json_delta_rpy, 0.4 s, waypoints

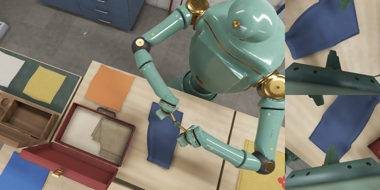R 450 51 100, 1 13 -99, 100 0 1, 0. L 447 184 99, 0 -13 -99, -100 0 0, 0. Base. Camera 660 113 1060, -18 -23 -96, -80 60 0

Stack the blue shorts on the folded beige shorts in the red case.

{"right": {"position": {"x": 0.5, "y": -0.9, "z": -0.3}, "rotation": {"roll": -0.2, "pitch": 0.2, "yaw": -0.8}, "grip": 0.03}, "left": {"position": {"x": 0.7, "y": -1.0, "z": -0.2}, "rotation": {"roll": 0.1, "pitch": 0.1, "yaw": 0.0}, "grip": 0.03}, "base": {"forward": 46.6, "left": -99.6, "turn_left": 11.3}}
